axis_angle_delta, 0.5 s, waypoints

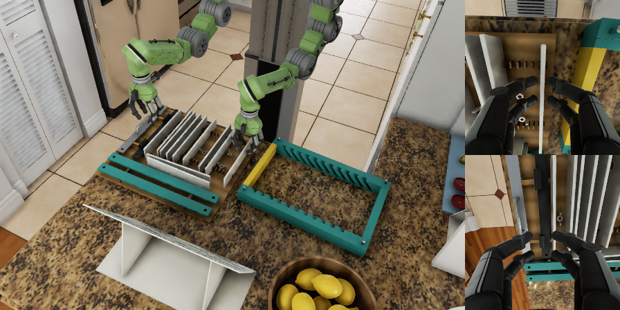R 557 -237 134, 0 0 -100, 3 100 0, 29, tips 18 -23 147, 18 23 147, -18 23 147, -18 -22 146. L 457 110 54, 0 0 -100, 0 100 0, 16, tips 18 16 147, 18 -16 147, -18 -16 147, -18 16 147. Base. Camera 1399 477 1053, -63 -28 -72, -44 90 3

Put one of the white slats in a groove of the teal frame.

right position: 0.0 0.0 0.0; index: 0.0 0.0 0.0; middle: 0.0 0.0 0.0; ring: 0.0 0.0 0.0
left position: 0.0 -0.1 0.0; rotation: -0.13 -0.95 0.28 0.1; gripper: 0.3; thumb: 0.0 -0.6 0.0; index: 0.0 0.7 0.0; middle: 0.0 0.7 0.0; ring: 0.0 -0.7 0.0
base: 0.0 0.0 0.0
